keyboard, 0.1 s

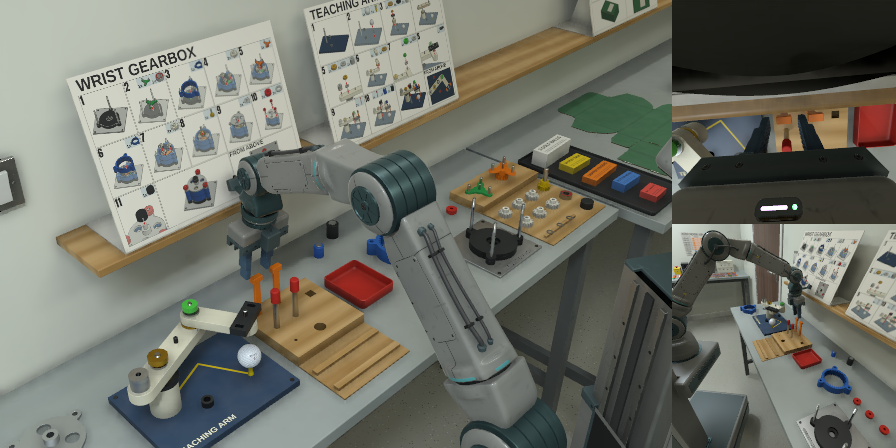R -156 847 1182, -12 98 13, 70 0 71, 39. Base. Camera 989, 0 54 84, 100 0 0

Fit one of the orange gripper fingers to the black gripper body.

> f6
